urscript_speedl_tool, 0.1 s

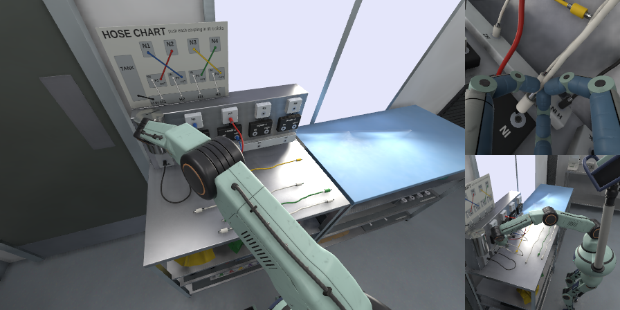R -167 570 554, 45 83 33, -81 53 -24, 4, tips 0 -12 134, 9 6 131, -6 5 133. Base. Head -15 45. Camera 696, 0 71 71, 100 0 0

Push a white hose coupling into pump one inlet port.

speedl(in_tool([-0.032, 0.019, 0.004, 0.00, 0.00, 0.00]), a=5)
rq_move(255)
set_thumb([0.000, 0.000, 0.000])
set_index([0.000, 0.000, 0.000])
set_middle([0.000, 0.000, 0.000])
set_base([0.000, 0.000, 0.00])
set_head([0.00, 0.00])
